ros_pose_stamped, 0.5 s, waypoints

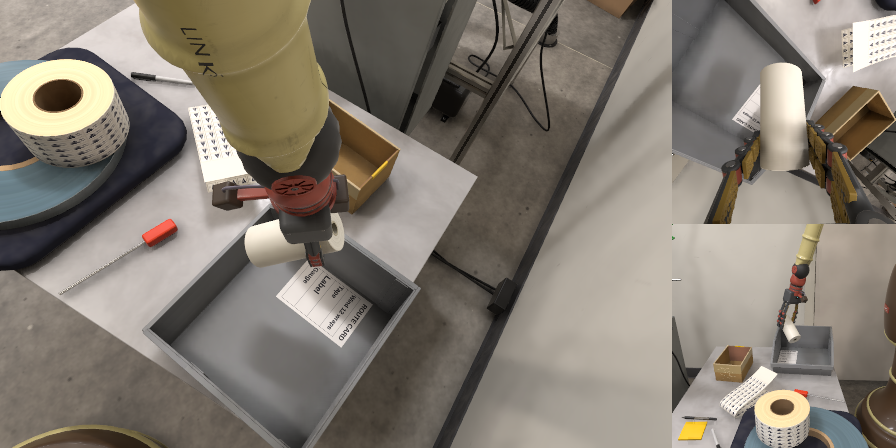R 654 -97 665, 25 0 -97, 74 64 19, 61. Camera 407 -223 1200, 45 18 -87, 55 -83 11
pose: {position: {x: 0.6537, y: -0.0970, z: 0.6655}, orientation: {x: 0.420, y: 0.899, z: 0.054, w: 0.114}}
gripper: {position: 0.0608}

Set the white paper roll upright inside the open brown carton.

pose: {position: {x: 0.7928, y: -0.0473, z: 0.7010}, orientation: {x: 0.258, y: 0.902, z: -0.002, w: 0.346}}
gripper: {position: 0.0483}
